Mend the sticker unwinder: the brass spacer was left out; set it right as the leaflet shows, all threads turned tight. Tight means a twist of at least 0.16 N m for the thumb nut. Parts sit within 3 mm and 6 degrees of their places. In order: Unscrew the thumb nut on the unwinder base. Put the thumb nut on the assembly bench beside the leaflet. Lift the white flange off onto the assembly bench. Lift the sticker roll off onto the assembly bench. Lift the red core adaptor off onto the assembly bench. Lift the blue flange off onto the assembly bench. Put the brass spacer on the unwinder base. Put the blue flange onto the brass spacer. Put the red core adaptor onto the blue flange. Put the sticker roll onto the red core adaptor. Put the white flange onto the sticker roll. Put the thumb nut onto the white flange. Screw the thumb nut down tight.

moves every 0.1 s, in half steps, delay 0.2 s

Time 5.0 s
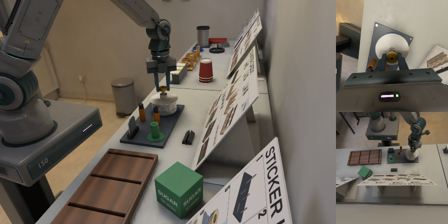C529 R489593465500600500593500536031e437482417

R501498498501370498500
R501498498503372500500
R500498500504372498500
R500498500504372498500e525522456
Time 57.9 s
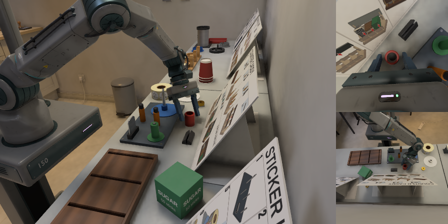C529 R514609439523588459412500452058e461507402

R478396523500496500500
R459412542500490500500
R440440560500482500500
R428466573499476502500
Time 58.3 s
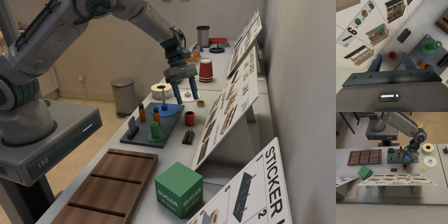C529 R511589442524588459413500451058e453497401

R422486581499476502500e483480532
R424504578500478500500e494492535
R439534562500484500500
R460562540500488500500
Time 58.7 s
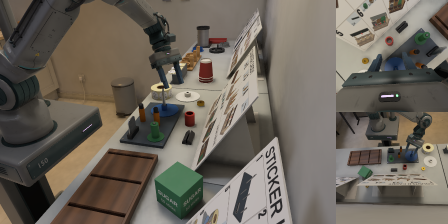C529 R497583457529588463422500438058e449492408

R481584518
R494592505e540548520
R498592499e542554517
R500584500
